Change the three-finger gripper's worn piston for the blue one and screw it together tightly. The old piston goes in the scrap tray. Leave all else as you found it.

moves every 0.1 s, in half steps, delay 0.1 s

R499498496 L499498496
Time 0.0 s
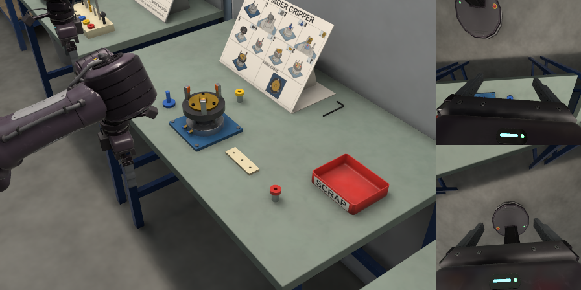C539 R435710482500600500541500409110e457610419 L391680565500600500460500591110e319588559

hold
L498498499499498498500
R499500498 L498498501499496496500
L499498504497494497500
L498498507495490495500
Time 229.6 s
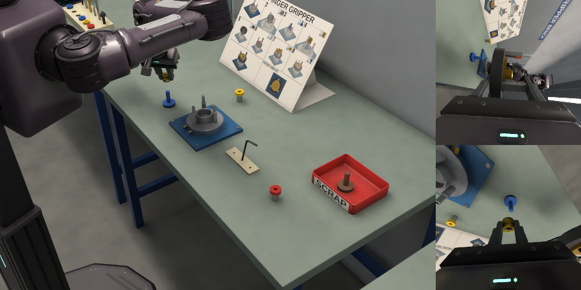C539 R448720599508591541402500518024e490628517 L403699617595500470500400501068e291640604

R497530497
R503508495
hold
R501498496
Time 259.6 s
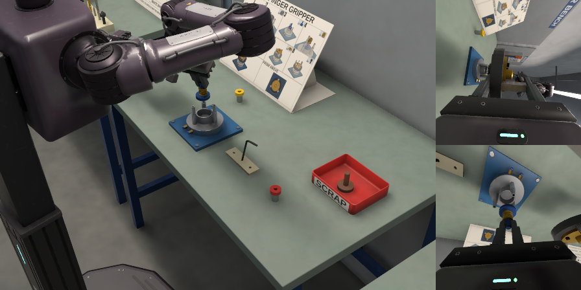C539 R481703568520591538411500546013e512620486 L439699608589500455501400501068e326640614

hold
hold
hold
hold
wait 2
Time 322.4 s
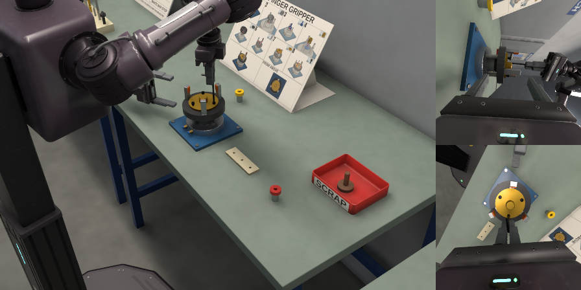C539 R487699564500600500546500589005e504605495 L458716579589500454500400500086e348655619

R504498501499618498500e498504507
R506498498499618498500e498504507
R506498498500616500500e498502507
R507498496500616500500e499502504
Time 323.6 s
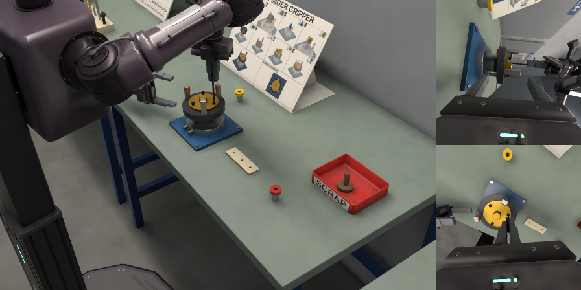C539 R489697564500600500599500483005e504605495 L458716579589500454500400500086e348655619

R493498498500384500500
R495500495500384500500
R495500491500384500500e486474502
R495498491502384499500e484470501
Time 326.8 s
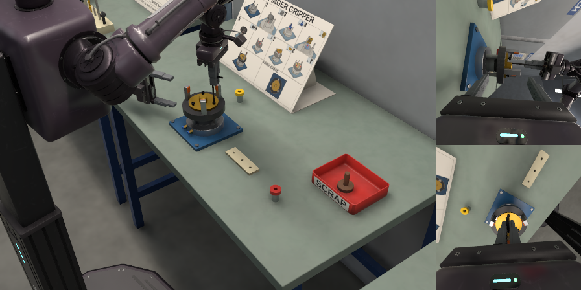C539 R490699562500600500441500419005e500596494 L458716579589500454500400500086e348655619

R496500493500614500500
R494498493500614500500
R495500495500614500500
R493500496500612500500e509522502
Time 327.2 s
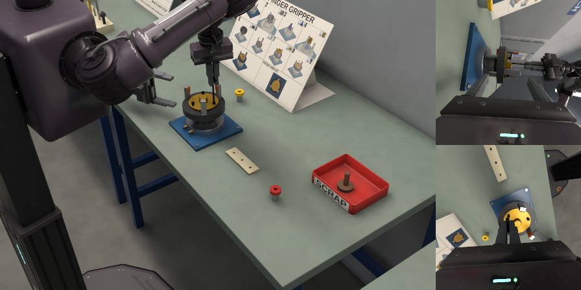C539 R489699561500600500400500492005e504603493 L458716579589500454500400500086e348655619

R493500498500614500500
R493498498500606500500e505514503
R498492499500566500500e497494503
R499486496500514500500e492482502
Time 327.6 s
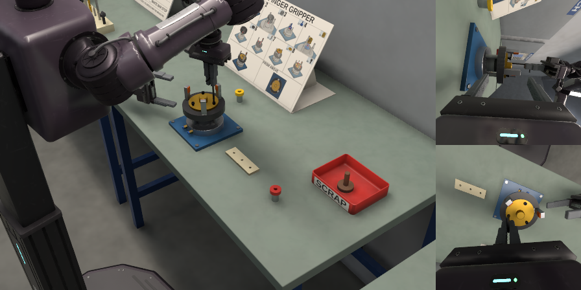C539 R488699562500600500420500559005e505605493 L458716579589500454500400500086e348655619

R501488496500456500500e490480503
R503496495500410500500
R505498496500390500500
R506498498501386502500
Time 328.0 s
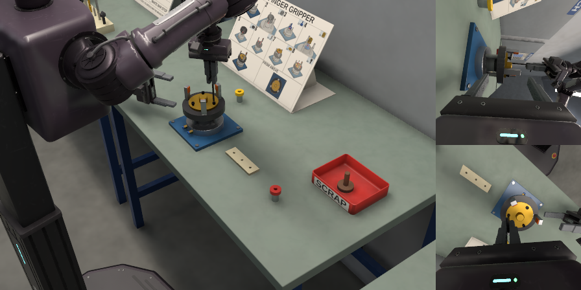C539 R489697561500600499400500508005e503600493 L458716579589500454500400500086e348655619

R506498498501386502500
R506498498502388499500
R504498501502386499500
R502500501500386500500
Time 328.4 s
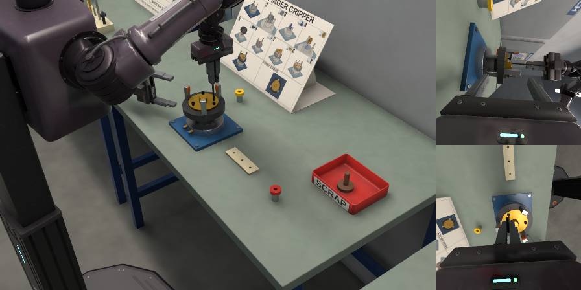C539 R490697562500600500429500429005e500595494 L458716579589500454500400500086e348655619

R502498501500386500500
R503498503500394500500
R500500500501434502500
R499504498
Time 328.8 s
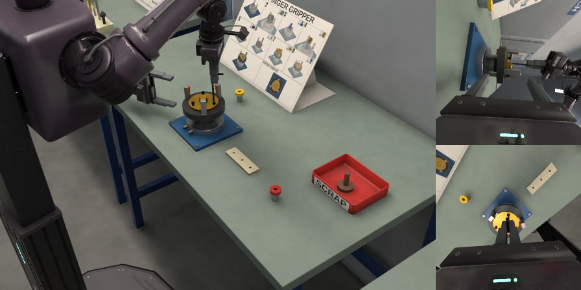C539 R490697563500600500493500400005e496591495 L458716579589500454500400500086e348655619

R501508496500496500500
R501508496
R499504498
hold
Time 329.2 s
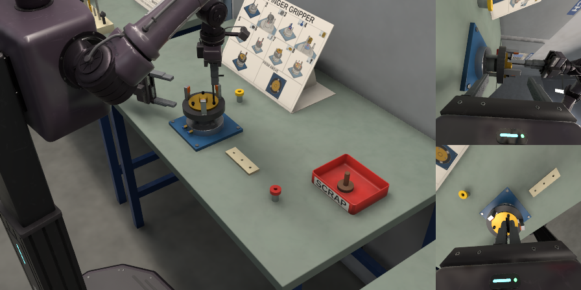C539 R490699563500600500495500400005e496592496 L458716579589500454500400500086e348655619

R499500496
hold
R499500496500508500500
R498498494500548500500e506508500
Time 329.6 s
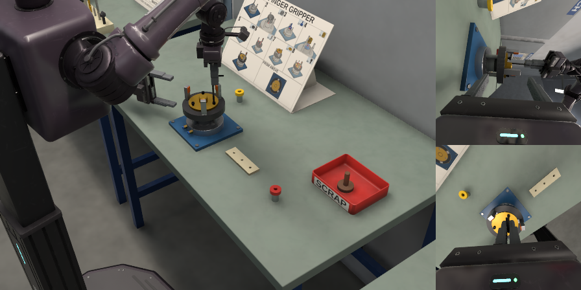C539 R490699563500600500493500400005e497592496 L458716579589500454500400500086e348655619

R497496490500590500500
R497496490500610500500
R495498491501612502500
R496498493501614502500
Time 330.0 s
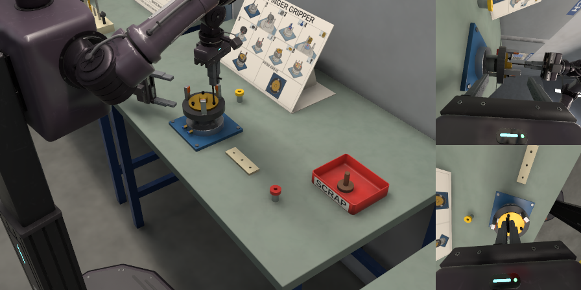C539 R490699562500600500426500433005e501597494 L458716579589500454500400500086e348655619

R494498493500614500500e512524499
R495498495500612500500e509522502
R493500498500612500500
R493500498500612500500
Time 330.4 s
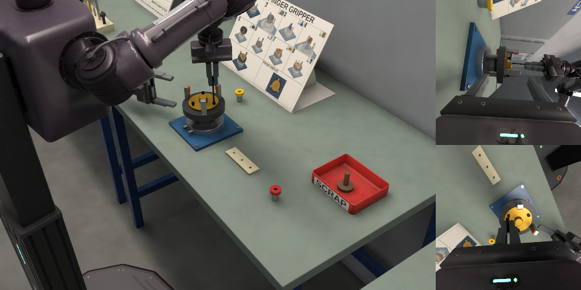C539 R489699561499600500401499513005e504602493 L458716579589500454500400500086e348655619

R493500498499612498500
R494498500500614500500e500508508
R496498501500614500500e496500509
R496498501500612500500e496500509
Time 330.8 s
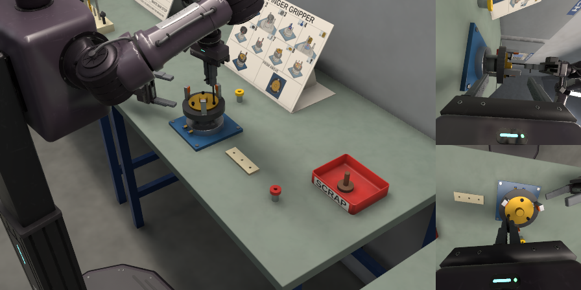C539 R488699562500600500445500584005e505605493 L458716579589500454500400500086e348655619

R497500503500612500500e496502509
R499500502500612500500e497506511
R501500502500614500500e496502509
R502498501500614500500e496502509
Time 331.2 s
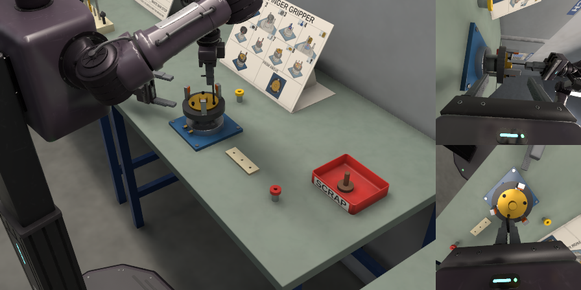C539 R487699563500600500527500596005e504605495 L458716579589500454500400500086e348655619

R502498501500614500500e495498510
R502500501500612500500
R504500501500604500500
hold
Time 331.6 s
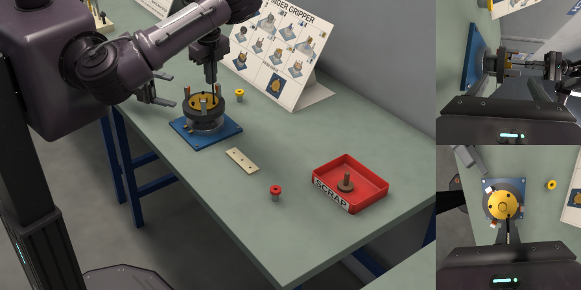C539 R488699564500600500590500544005e505608495 L458716579589500454500400500086e348655619

R501498496500506500500
R499490496500492500500
R499480496
R499474498
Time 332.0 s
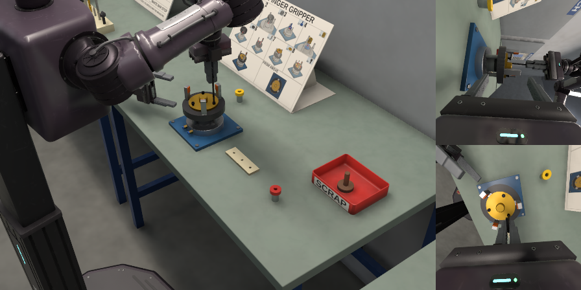C539 R488697564500600500591500542005e505607495 L458716579589500454500400500086e348655619

R499472496500492500500
R493480496500456500500
R486488494500416500500
R483494492500398500500
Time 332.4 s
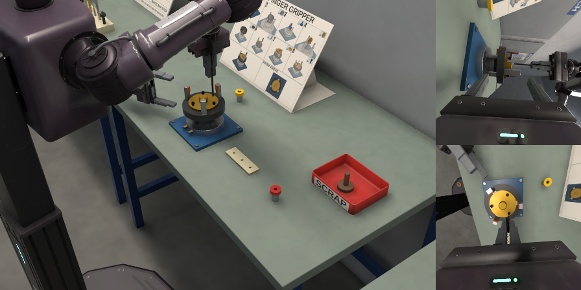C539 R487693564500600500572500570005e504604494 L458716579589500454500400500086e348655619

R483494492500396500500e488476501
R483494492500396500500e486472502
R485492492502396499500e486474502
R483492492500396500500e486476502
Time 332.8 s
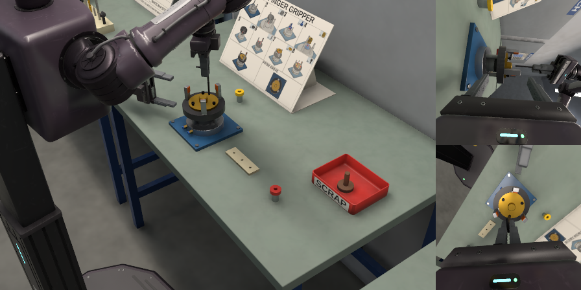C539 R483692563500600500500500600005e501598494 L458716579589500454500400500086e348655619

R483494492500396500500e484476502
R484494494501396502500e484476502
R485492492501396502500e484476502
R485492492502396499500e482476503
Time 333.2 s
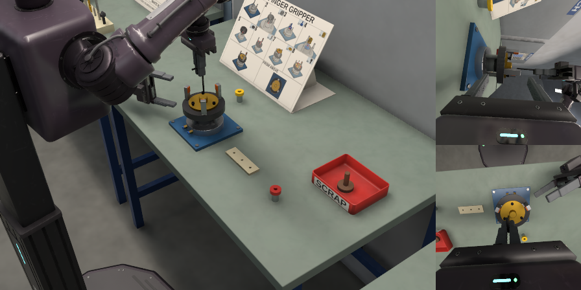C539 R479690562500600500429500570005e497592494 L458716579589500454500400500086e348655619

R483494492502396499500e480476504
R483494492500396500500e478476504
R484492494500396500500e478476504
R483494492500396500500e478476502
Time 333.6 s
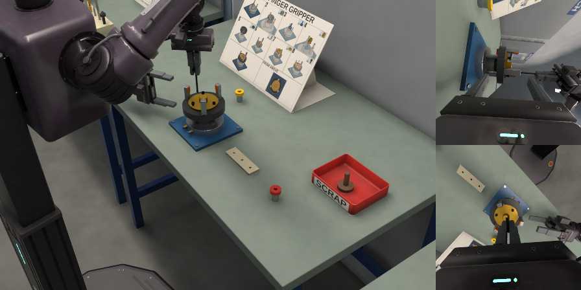C539 R476689561500600500400500498005e493586494 L458716579589500454500400500086e348655619

R486494494501396502500e476476503
R493496496501392502500
R500496500500386500500
R504498501500384500500
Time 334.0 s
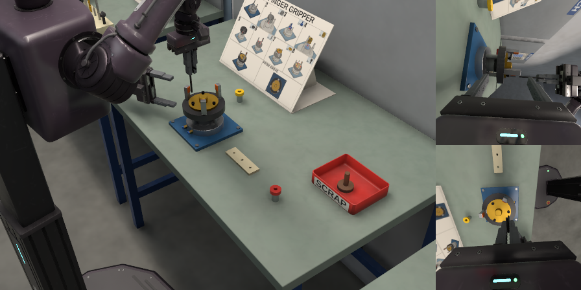C539 R474688561500600500434500425005e487581495 L458716579589500454500400500086e348655619

R503498503500384500500e486490508
R501498502500384500500
R501500502501392502500
R500500500501434502500
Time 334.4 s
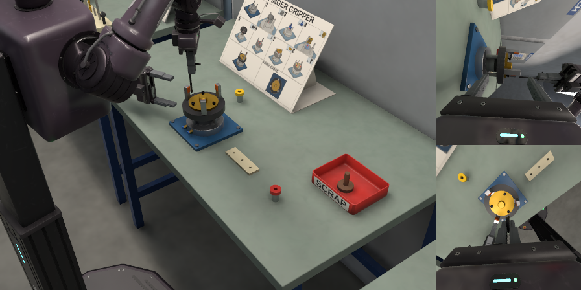C539 R475689562500600499514499401005e483578496 L458716579589500454500400500086e348655619

R499498498502478499500
hold
R501498496500500500500
hold
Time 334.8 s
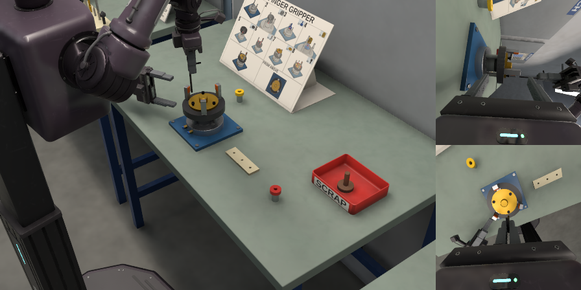C539 R475688562500600500524500403005e482577496 L458716579589500454500400500086e348655619

hold
R498522499500494500500
R498540499500490500500
R498538499
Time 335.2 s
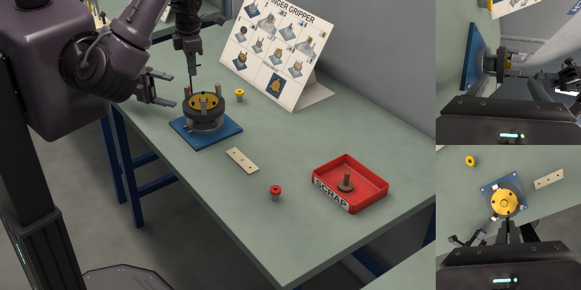C539 R474693563500600499527499404005e483579499 L458716579589500454500400500086e348655619

R499524498502498499500
R501518496
R500514494
R499508496
